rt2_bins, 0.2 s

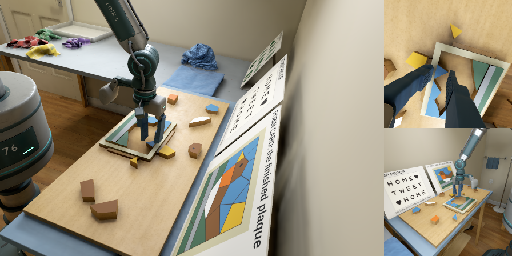R 453 269 63, 0 0 -100, -97 -23 0, 33. Camera 887 -199 554, -41 71 -58, 83 55 9

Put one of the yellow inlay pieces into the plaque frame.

0 128 128 130 128 128 128 161
